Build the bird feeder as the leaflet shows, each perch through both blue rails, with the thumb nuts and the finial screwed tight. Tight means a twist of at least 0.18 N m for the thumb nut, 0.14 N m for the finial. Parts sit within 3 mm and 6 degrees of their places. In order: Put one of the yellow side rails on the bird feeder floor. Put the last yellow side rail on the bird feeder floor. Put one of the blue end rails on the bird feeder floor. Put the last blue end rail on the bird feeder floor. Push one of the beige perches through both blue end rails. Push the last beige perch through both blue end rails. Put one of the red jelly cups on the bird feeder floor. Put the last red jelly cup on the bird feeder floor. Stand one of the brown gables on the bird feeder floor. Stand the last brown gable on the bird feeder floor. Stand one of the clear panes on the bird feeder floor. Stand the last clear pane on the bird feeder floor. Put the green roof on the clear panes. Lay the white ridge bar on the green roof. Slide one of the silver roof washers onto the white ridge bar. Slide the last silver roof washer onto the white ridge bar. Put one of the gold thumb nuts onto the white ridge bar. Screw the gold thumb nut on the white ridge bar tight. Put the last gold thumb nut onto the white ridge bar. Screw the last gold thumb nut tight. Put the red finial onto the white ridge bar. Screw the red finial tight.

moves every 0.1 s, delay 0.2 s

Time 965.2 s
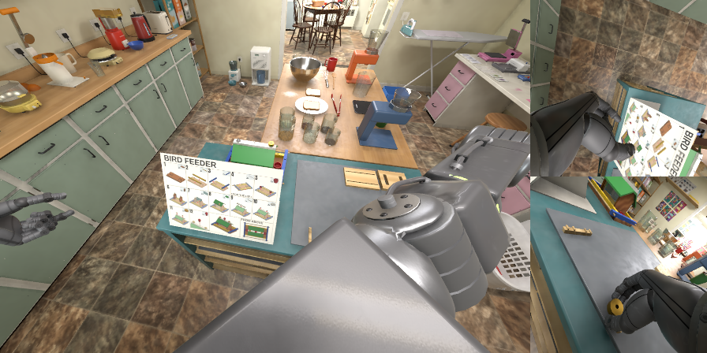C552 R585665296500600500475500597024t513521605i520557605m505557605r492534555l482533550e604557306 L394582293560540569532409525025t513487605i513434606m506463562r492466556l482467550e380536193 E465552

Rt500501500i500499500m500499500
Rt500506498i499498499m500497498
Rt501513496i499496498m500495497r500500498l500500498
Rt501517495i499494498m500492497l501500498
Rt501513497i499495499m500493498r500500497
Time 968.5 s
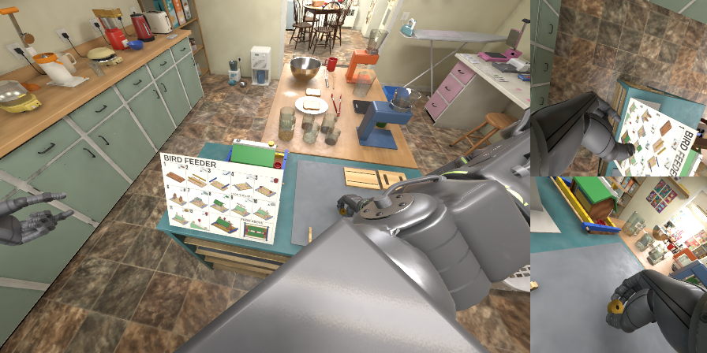C552 R572650326500600500487501599018t512524604i520554605m505555605r491536547l482535543e608538299 L394582292560540569532409525025t513487605i513434606m506463562r492466556l482467550e380536193 E465552

R486493547500504500500t500511497i499495499m500493497
R486490547500503500500t501513496
R485488545501502500500t501514496i499495498m500492497
R484487544
R482488543501500500500
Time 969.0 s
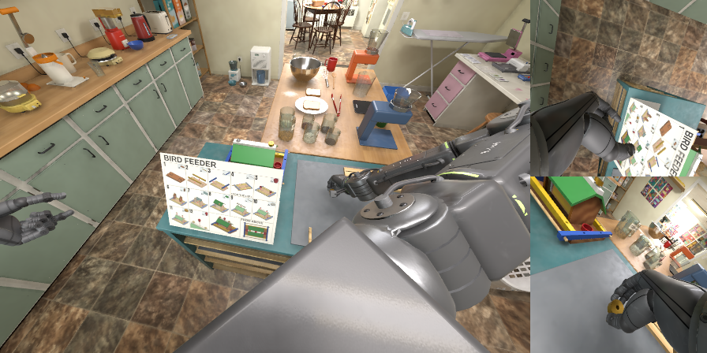C552 R566647347500600499494501600018t512524604i520554605m505555605r491536547l482535543e606541302 L394582292560540569532409525025t513487605i513434606m506463562r492466556l482467550e380536192 E465552

R480488542501499500500t501512497i499496499m500493498
R478488541500497500500t501513496i499495499m500492497
R477487540500496500500
R477484537501495500500t501512497i499495499
R478482534501494500500t501513496
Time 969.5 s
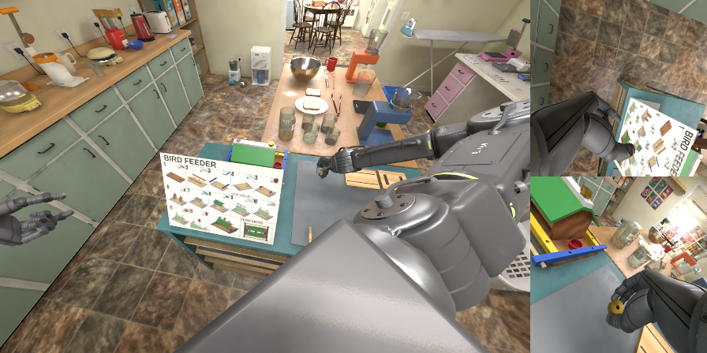C552 R557642366501600499492501600018t512524604i520554605m505555605r491536547l482535543e603546307 L394582292560540569532409525025t513487605i513434606m506463562r492466556l482467550e380536192 E465552

R479481530501494500500t501511497m500493498
R480480526501494501500t501509498i500497499m500494498
R482479522501494501500
R483477518501494500500
R485475515500494500500
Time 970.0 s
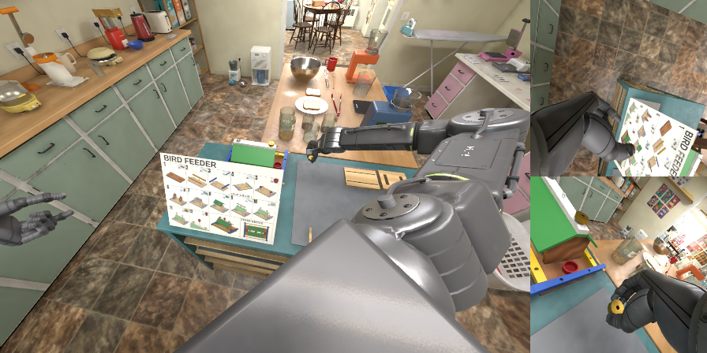C552 R547634380500600500484500599018t512524604i520554605m505555605r491536547l482535543e600553312 L394582292560540569532409525025t513487605i513434606m506463562r492466556l482467550e380536192 E465552

R486474512500494500500
R488474511501494500500
R488475510501493500500
R490476508501494500500
R491477505500494500500
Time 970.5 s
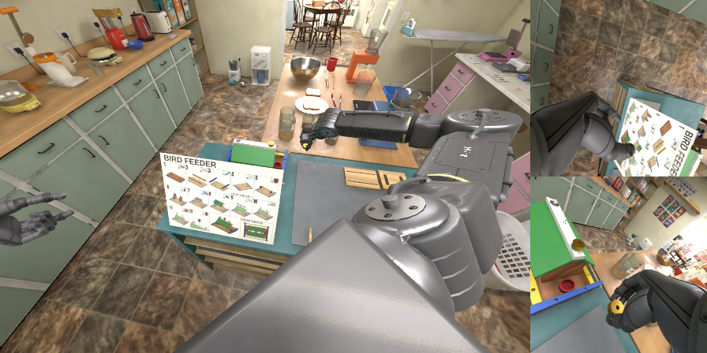C552 R541624387500600500474500597018t512524604i520554605m505555605r491536547l482535543e598554314 L394582292560540569532409525025t513487605i513434606m506463562r492466556l482467550e380536192 E465552

R492481503500496500500
R493485502500496501500
R496490501
R498493500500498500500
hold
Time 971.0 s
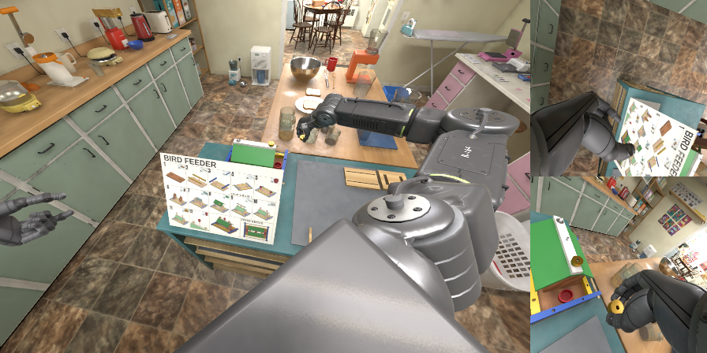C552 R537615390500600500467500594018t512524604i520554605m505555605r491536547l482535543e597555315 L394582292560540569532409525025t513487605i513434606m506463562r492466556l482467550e380536192 E465552

R500497499
R500498499
hold
hold
B501501500
B506506500
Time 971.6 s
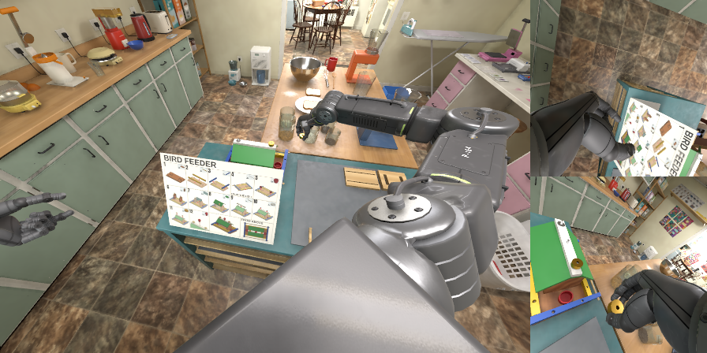C552 R537614390500600500466500594018t512524604i520554605m505555605r491536547l482535543e597555315 L394582292560540569532409525025t513487605i513434606m506463562r492466556l482467550e380536192 E465552

B516516500
B527527499
B535535498
B539538499
B537536499
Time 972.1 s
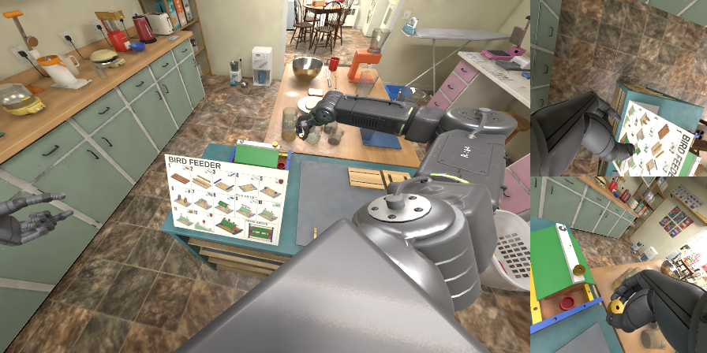C552 R535614390499600500466500594018t512524604i520554605m505555605r491536547l482535543e593555316 L393581292560540569533409525025t513487605i513434606m506463562r492466556l482467550e376536193 E465552

B530529499
B520520499
B509509500
hold
hold
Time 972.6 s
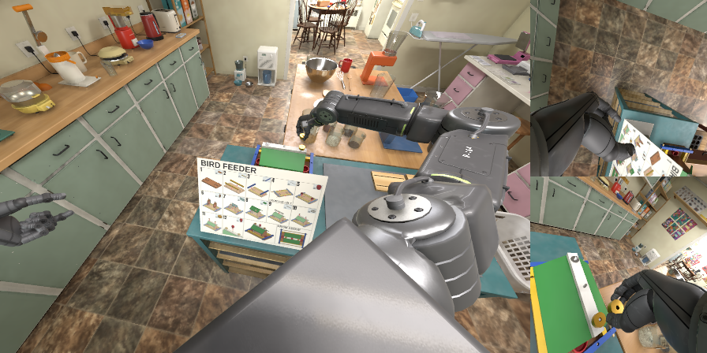C552 R538614389501600500466501594018t512524604i520554605m505555605r491536547l482535543e601554314 L395582292560540569531408525025t513487605i513434606m506463562r492466556l482467550e383535191 E465552

hold
hold
hold
R498499499
hold
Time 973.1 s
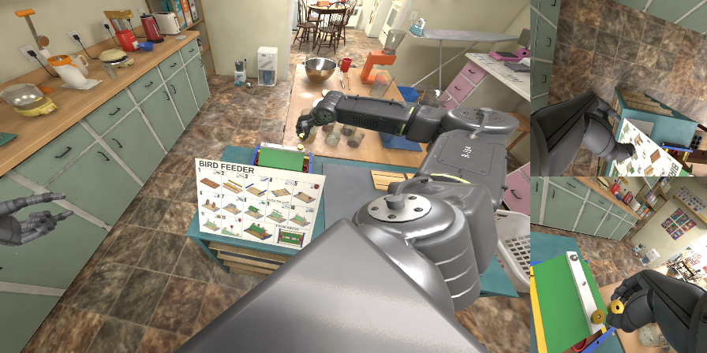C552 R536614390500600500466500594018t512524604i520554605m505555605r491536547l482535543e596555315 L393581292560540569532409525025t513487605i513434606m506463562r492466556l482467550e379536192 E465552

hold
hold
hold
hold
R498499499500499500500
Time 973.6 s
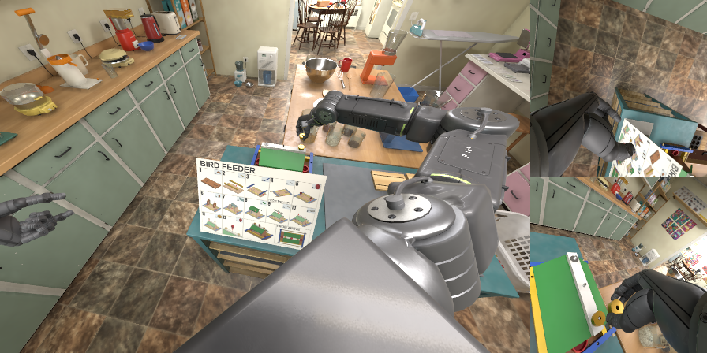C552 R537614390500600500466500594018t512524604i520554605m505555605r491536547l482535543e597555315 L394582292560540569532409525025t513487605i513434606m506463562r492466556l482467550e379536192 E465552

R497498499500498500500
R495498500500495500500
R493499500500493500500
R490499501500490500500
R487499502500488500500
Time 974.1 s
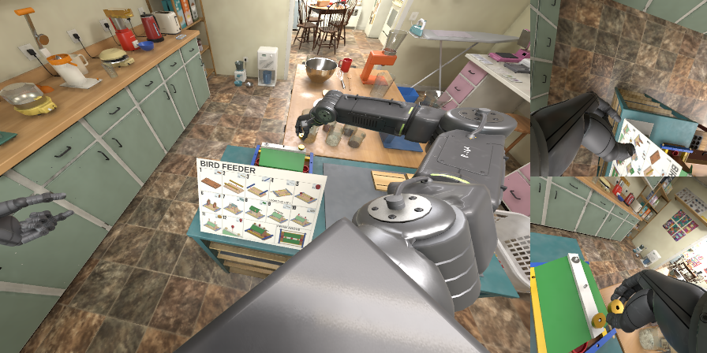C552 R536614390500600500464500593018t512524604i520554605m505555605r491536547l482535543e597555316 L394582292560540569532409525025t513487605i513434606m506463562r492466556l482467550e380536192 E465552

R485499503501486500500
R483500504501485501500
R481501504500483501500
R480502504500482500500t502510497i499496498
R479502503500480500500t502511496i498495498m500493497
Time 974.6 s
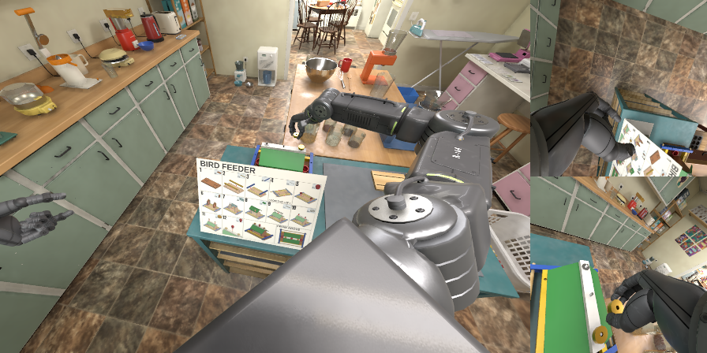C552 R530614392500600500447500585018t512524604i520554605m505555605r491536547l482535543e594558318 L394582292560540569532409525025t513487605i513434606m506463562r492466556l482467550e380536192 E465552

R478501503501480500500t502513496m500492497
R477500503501479500500i499494499
R475500502501479500500
R474501502500479500500
R474502502500480501500t500513496
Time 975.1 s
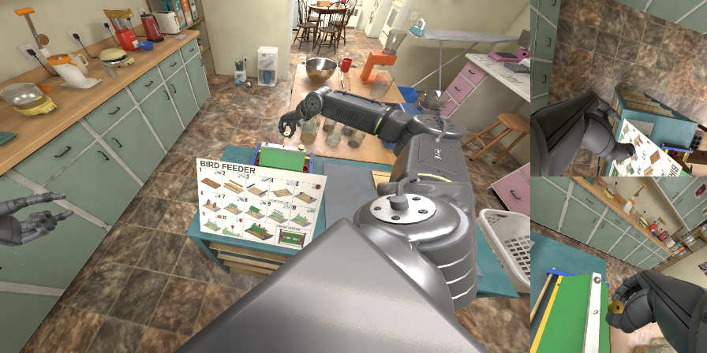C552 R521615394500600500424500565017t514524604i519554605m505555605r491536547l482535543e587564323 L394582292560540569532409525025t513487605i513434606m506463562r492466556l482467550e380536192 E465552

R475503501500480500500
R476504501500481500500
R479505501501482500500
R483505502501483500500
R487506502501484500500
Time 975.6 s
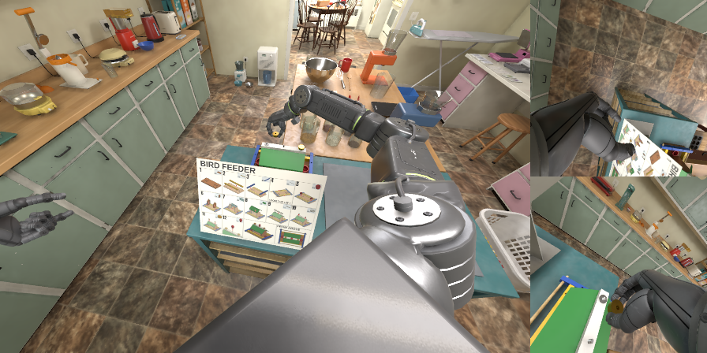C552 R509617395500600500408500538017t513524604i520553605m505555605r491536547l482535543e576570329 L394582292560540569532409525025t513487605i513434606m506463562r492466556l482467550e380536192 E465552

R490508501500486500500
R492509500500488500500
R494509499500491500500
R496507499500493500500
R498504500t500508498i499497499m501494498
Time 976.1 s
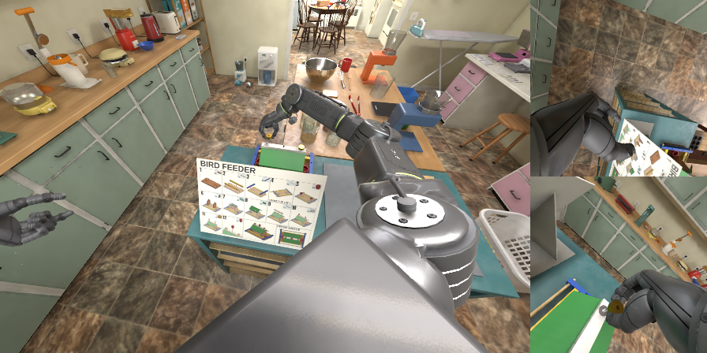C552 R503620396500600500401500515017t513524604i520553605m505555605r491536547l482535543e566573332 L394582292560540569532409525025t513487605i513434606m506463562r492466556l482467550e380536192 E465552

R499502499500497500500
R500500499
Rm500495498
hold
hold
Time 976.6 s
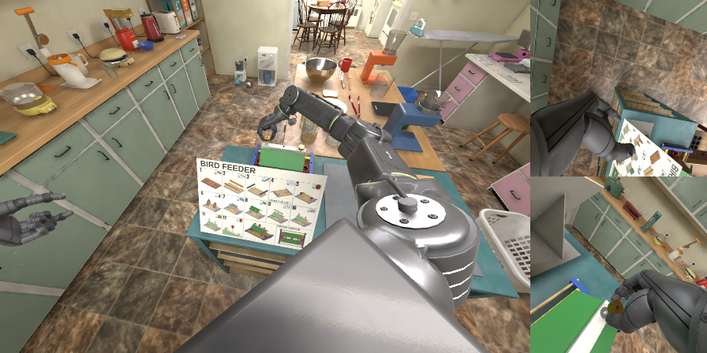C552 R502623396500600500400500508018t513524604i519553605m506555605r491536547l482535543e562574333 L394582292560540569532409525025t513487605i513434606m506463562r492466556l482467550e380536192 E465552

R500500499
R500502499
R499503499
R499504499
R499504498
R500503498
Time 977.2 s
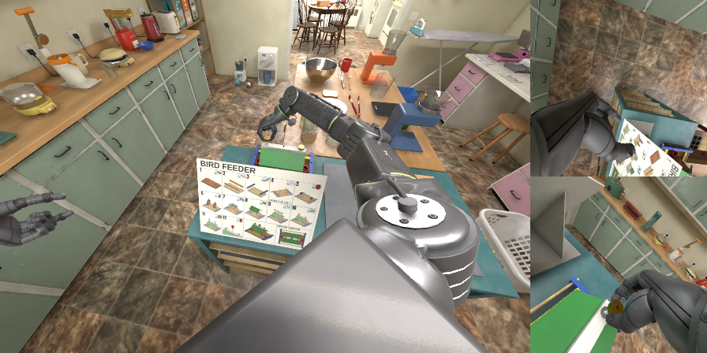C552 R502623397500600500400500508018t513524604i519553605m506555605r491536547l482535543e562574333 L394582292560540569532409525025t513487605i513434606m506463562r492466556l482467550e380536192 E465552

R501502498
hold
hold
hold
hold
hold
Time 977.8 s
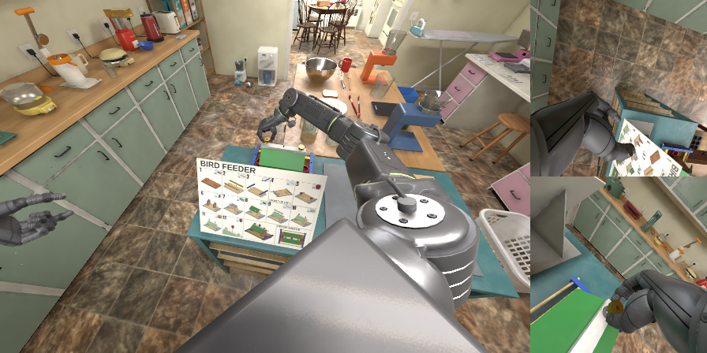C552 R502625396500600500400500508018t513524604i519553605m506555605r491536547l482535543e561575333 L394582292560540569532409525025t513487605i513434606m506463562r492466556l482467550e380536192 E465552

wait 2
R501500498
R500501498
R499502499
R499502499
R500502499
hold
R500502499
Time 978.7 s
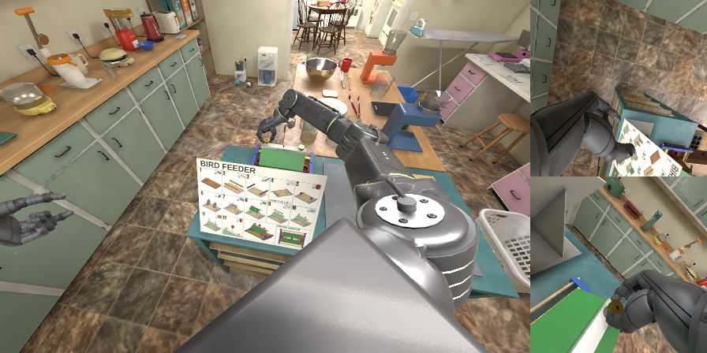C552 R501626396500600500400500508018t513524604i519553605m506555605r491536547l482535543e561575333 L394582292560540569532409525025t513487605i513434606m506463562r492466556l482467550e380536192 E465552

R500502499
R500502498
hold
R500501498
hold
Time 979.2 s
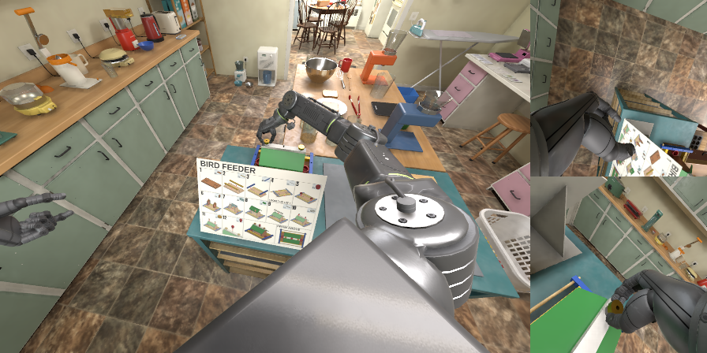C552 R501627396500600500400500508018t513524604i519553605m506555605r491536547l482535543e560576333 L394582292560540569532409525025t513487605i513434606m506463562r492466556l482467550e380536192 E465552

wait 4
R501499499
R501500500500501500500
R501500499500507500500
R501500499500515500500e513497497
R501500499501526500500
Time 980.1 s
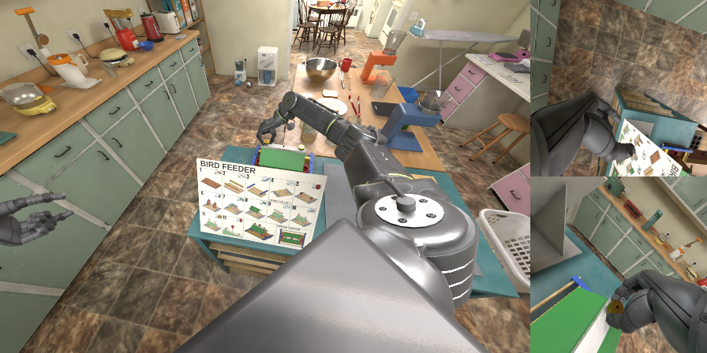C552 R501628397500600500400500509018t513524604i519553605m506555605r491536547l482535543e560576333 L394582292560540569532409525025t513487605i513434606m506463562r492466556l482467550e380536192 E465552

R500500500500534500500
R500500500500539500500t500510497i500497499m499493497
R500500500500540501500t501512497i500496499m499492497
R500500499500541501500t501514496
R500500499500541501500
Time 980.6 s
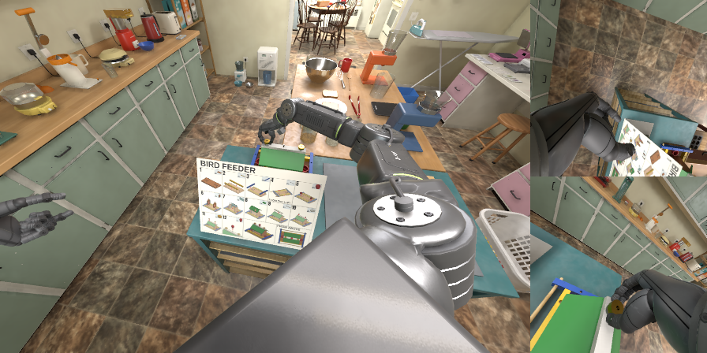C552 R501628397501600500414501551018t512523604i520553605m505555605r491536547l482535543e569574331 L394582292560540569532409525025t513487605i513434606m506463562r492466556l482467550e380536192 E465552

R500500500500541500500
R500500500501541500500
R500500500501541500500
R501500500501542500500
R501500500500542500500
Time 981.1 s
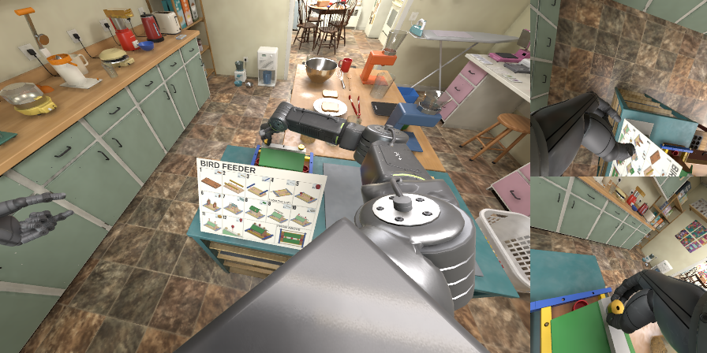C552 R501628397500600500460500592017t512524604i520553605m505555605r491536547l482535543e571574330 L394582292560540569532409525025t513487605i513434606m506463562r492466556l482467550e380536192 E465552

R501500500500541500500e472508507
R500500500500539500500e471500509
R499501499500536500500e471480515
R499501499499536500500e467457521
R501501499499537499500e460444523
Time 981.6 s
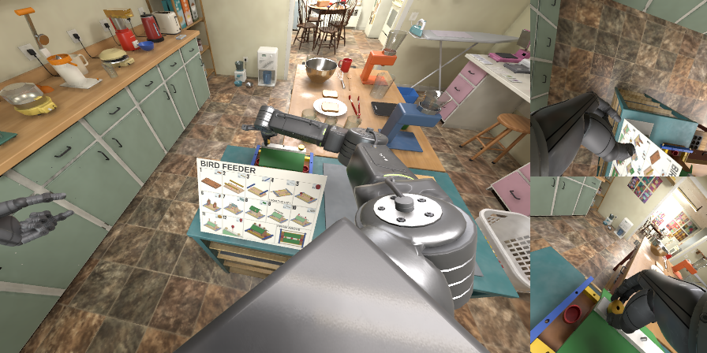C552 R501628397499600500521500598017t512524604i520553605m505555605r491536547l482535543e562578332 L394582292560540569532409525025t513487605i513434606m506463562r492466556l482467550e380536192 E465552

R504500500499536499500t503512497i499495499m500490497e457447518
R505499500500531499500e461461511
R503498500500522499500e470476505
hold
R502499499
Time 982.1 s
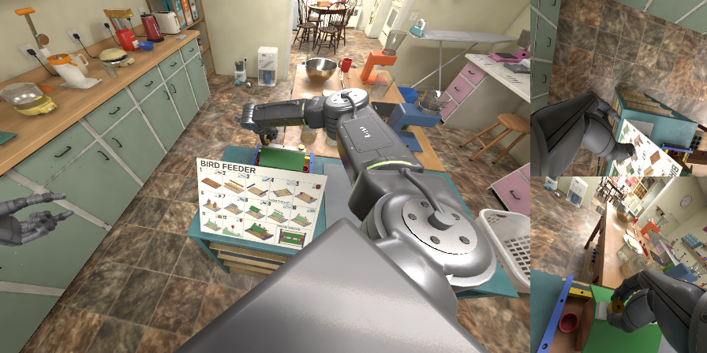C552 R501628397500600501566500576017t512525604i520553605m506556605r491536547l482535543e547558339 L394582292560540569532409525025t513487605i513434606m506463562r492466556l482467550e380536192 E465552

R502499499
Rt502508498i500498499m499494498
hold
hold
Rt500504499i499499500m500497499
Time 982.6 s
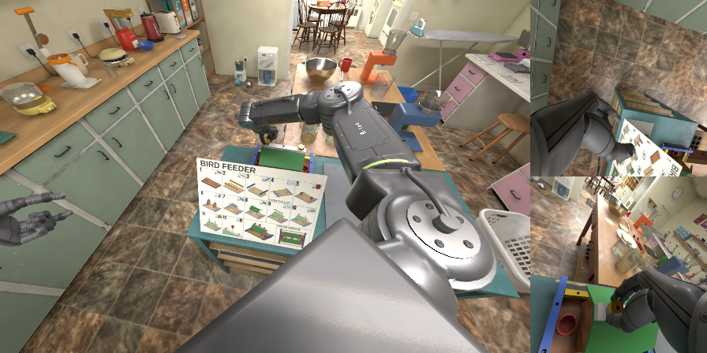C552 R501627397500600500570500571017t513524604i520553605m505555605r491536547l482535543e543555340 L394581292560540569532409525025t513487605i513434606m506463562r492466556l482467550e380536192 E465552

Rt499500500m501500500
Rt500499500i500501500m501501500
Rt500498500i500501500m500502500
Rt500498500i500502500m500502500
Rt500497500i500503500m500503500
Rt500492500i500509500m500508500r500499503l500499503
Rt500491500i500511500m500509500
Rr500498506l500498505
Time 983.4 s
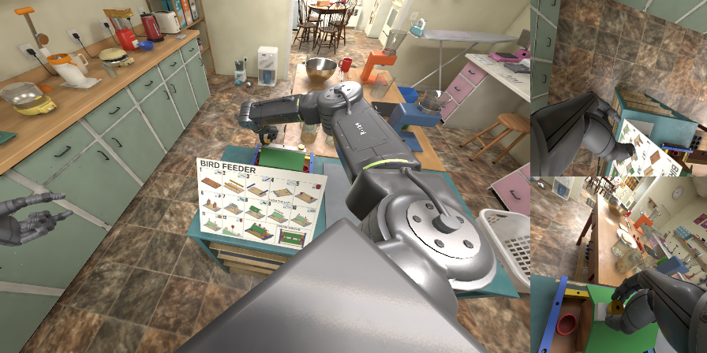C552 R502628397500600500570500571024t513521604i520556605m505559605r491536547l482535543e543555340 L394581292560540569532409525025t513487605i513434606m506463562r492466556l482467550e380536192 E465552

Rm500503500r500499503l500499503
Rl500500503
Rr500500502l501500501
R500499499500495500500l501500501e500496500
R500499499500486500500l500500501e506490500
R501499499500472500500r500500502l500500501
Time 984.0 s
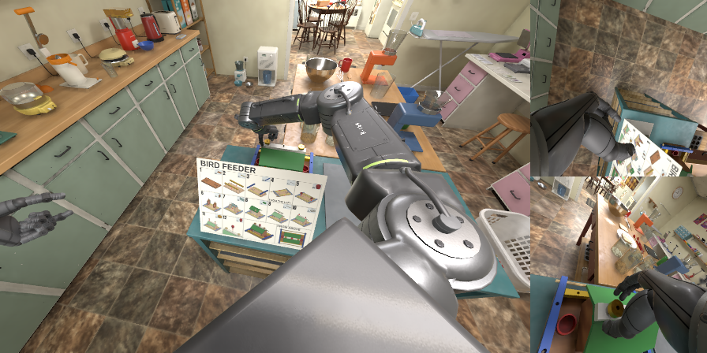C552 R501628397500600500570500571042t513512604i520567605m505567606r492534552l482533548e543555340 L394581292560540569532409525025t513487605i513434606m506463562r492466556l482467550e380536192 E465552

R501499499500458500500l500500501
R501500498500449500500
R500499498500444501500r500500501
R500499497500443501500
R501499497500443501500e532495492
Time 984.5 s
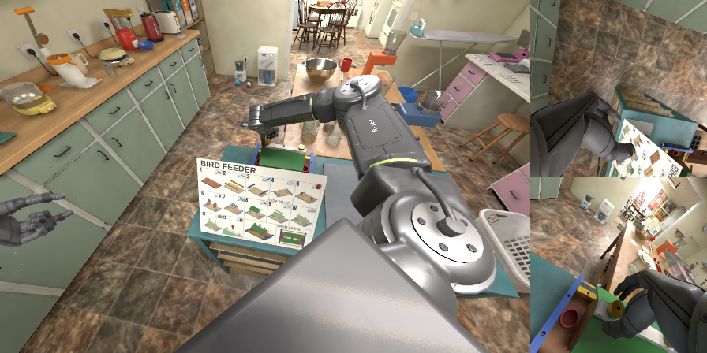C552 R501628397501600500532500595042t513512604i520567605m505567606r492534555l482533550e553552339 L394582292560540569532409525025t513487605i513434606m506463562r492466556l482467550e380536192 E465552

R501499497500445501500
R501498498500449501500
R501498499500453501500
R501498500500456501500
R501498501501457501500e502526498
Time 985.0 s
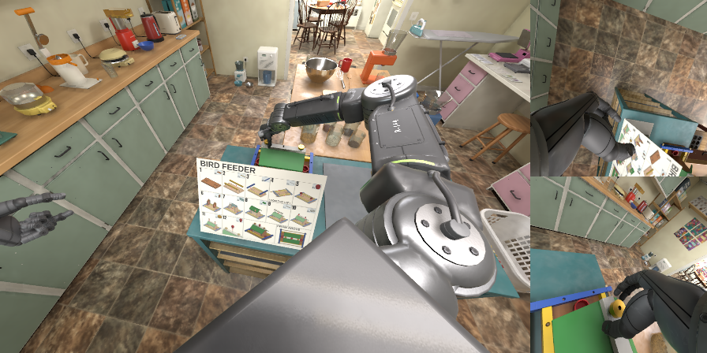C552 R501628396501600499450501586042t513512604i520567605m505567606r492534556l482533550e566550336 L394582292560540569532409525025t513487605i513434606m506463562r492466556l482467550e380536192 E465552

R501498500500454502500
R502498499500450502500
R501498498500449502500
R500499498500456502500
R499499498500467501500
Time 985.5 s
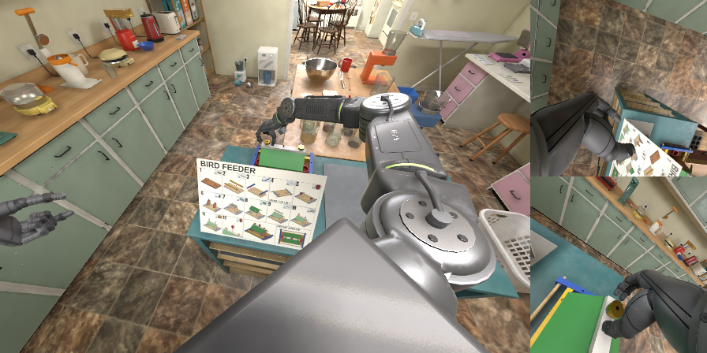C552 R501628397502600499406502534042t513512604i520567605m505567606r492534556l482533550e566559335 L394582292560540569532409525025t513487605i513434606m506463562r492466556l482467550e380536192 E465552

R499499498500482501500
R500499498
hold
hold
hold
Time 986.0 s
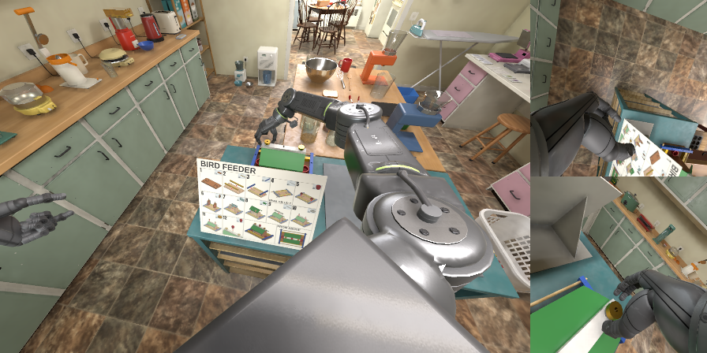C552 R501628396499600500401499489042t513512604i520567605m505567606r492534556l482533550e555565337 L394582292560540569532409525025t513487605i513434606m506463562r492466556l482467550e380536192 E465552

hold
hold
R501499499t500505500i500496500m500495500
Ri500495500
R501498499500506500500t500505500i500495500m500494500
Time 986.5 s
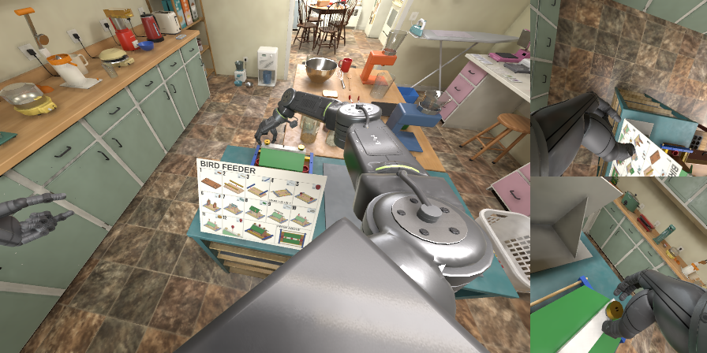C552 R501628396499600500401499490042t513512604i520567605m505567606r492534556l482533550e555565337 L394582292560540569532409525025t513487605i513434606m506463562r492466556l482467550e380536192 E465552

R500499499500514500500t500504500i500495500m500494500
R500499499500525499500t500504500i500495500m500494500e523490496
R500499498500533500500t500504500i500495500m500494500
R501499498501538500500t500504500i500495500m500494500
R501499498501540500500t500504500i500495500m500494500
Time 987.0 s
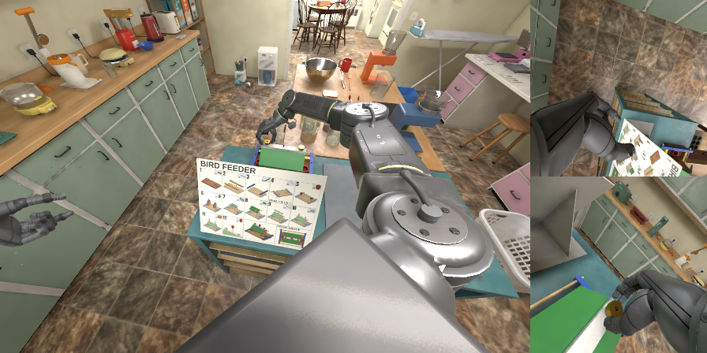C552 R501628397500600500400500504028t513518604i520559605m505558606r492534556l482533550e560563336 L394582292560540569532409525025t513487605i513434606m506463562r492466556l482467550e380536192 E465552

R500499499500540500500t500499500i500495500m500499499
R499499499500540501500t500499500i500495500e503478501
R499500499500539501500t501503500i500499500m500496499
R499500499500539501500t501510498i499497499m500493498r500500499
R500499499500540501500t501516496i499495498m499491497r500500497l500500498
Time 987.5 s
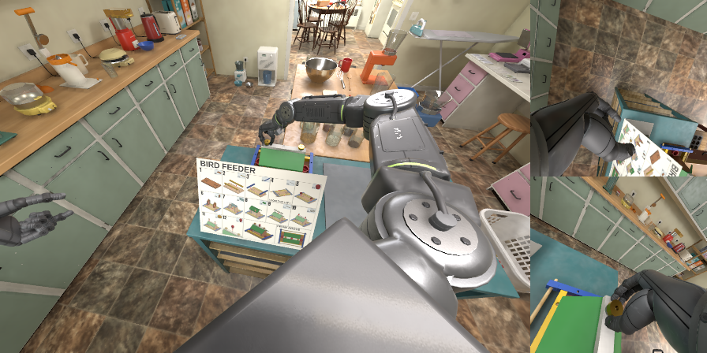C552 R501628397501600500420501560022t512519605i520553606m505555605r492534556l482533550e568555335 L394582292560540569532409525025t513487605i513434606m506463562r492466556l482467550e380536192 E465552

R501499500501541500500t502516496i499494498m499490496l501500498
R501498501501541500500m499489496
R501499501501541500500t502515496r500500498l501501498
R501499500501541500500r500500498l500500498e477502507
R501499500501541499500r500500498
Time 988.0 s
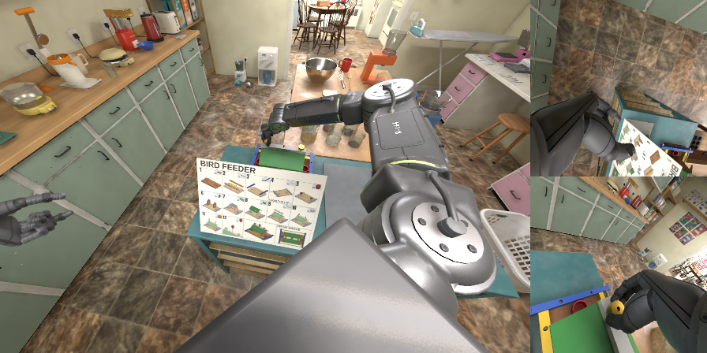C552 R501628397500600499468501595017t513523604i520551605m505554606r492534553l482533548e566552336 L394582292560540569532409525025t513487605i513434606m506463562r492466556l482467550e380536192 E465552

R501499500500541499500r500500498l500500498
R501499499500541499500
R502499499500541500500t501515496r500500498l500501498e465503506
R502499498500539499500e461497505
R502499498499534499500e462494504
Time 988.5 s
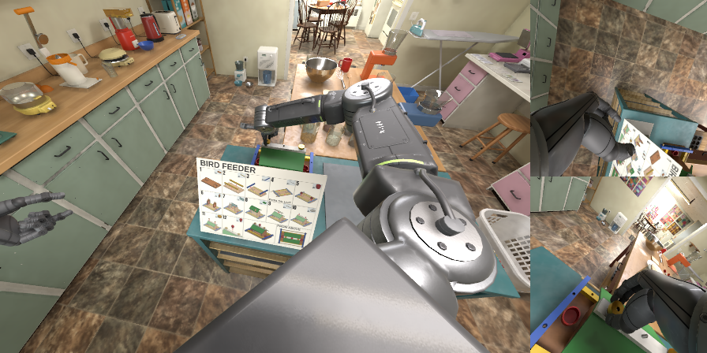C552 R501627398500600500529500596017t513522605i520551605m505553606r492534550l482534545e555553339 L394581292560540569532409525025t513487605i513434606m506463562r492466556l482467550e380535192 E465552

R502499498499526499500r500501499l500501499
R501499498500516500500e480497501
Rt500513497i499497499m500490496r500501499
R501499498t500510497i499498499m500491496r500501499
hold
